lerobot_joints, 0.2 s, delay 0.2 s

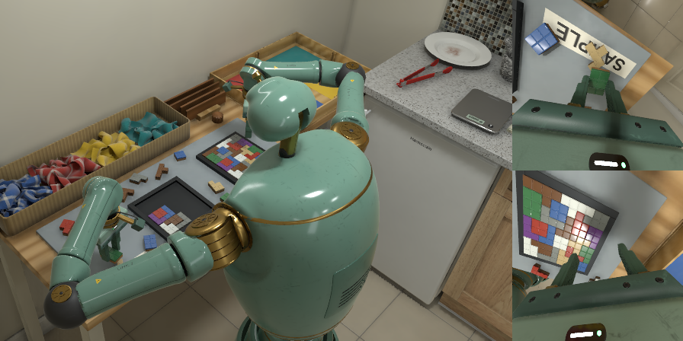R joints 110 62 -98 107 -121 105 -26, 498 -319 93, 0 0 -100, 61 -79 0, 72. L joints 70 72 -58 131 122 -118 -69, 396 311 68, 0 0 -100, -26 96 0, 31. Torso joints 225. Base. Camera -439 812 1215, 46 -59 -67, -73 -67 9
{"right_j1.pos": 109.7, "right_j2.pos": 61.6, "right_j3.pos": -98.3, "right_j4.pos": 107.1, "right_j5.pos": -120.9, "right_j6.pos": 105.0, "right_j7.pos": -25.6, "right_grip.pos": 65, "left_j1.pos": 69.8, "left_j2.pos": 72.3, "left_j3.pos": -58.0, "left_j4.pos": 131.0, "left_j5.pos": 122.5, "left_j6.pos": -118.1, "left_j7.pos": -69.4, "left_grip.pos": 28, "t1.pos": 224.5, "forward.pos": 0.0, "left.pos": 0.0, "turn_left.pos": 0.0}

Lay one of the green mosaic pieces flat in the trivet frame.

{"right_j1.pos": 109.7, "right_j2.pos": 61.6, "right_j3.pos": -98.3, "right_j4.pos": 107.1, "right_j5.pos": -120.9, "right_j6.pos": 105.0, "right_j7.pos": -25.6, "right_grip.pos": 65, "left_j1.pos": 78.0, "left_j2.pos": 53.6, "left_j3.pos": -64.6, "left_j4.pos": 124.1, "left_j5.pos": 125.2, "left_j6.pos": -127.2, "left_j7.pos": -59.8, "left_grip.pos": 25, "t1.pos": 224.5, "forward.pos": 0.2, "left.pos": 0.2, "turn_left.pos": 0.0}
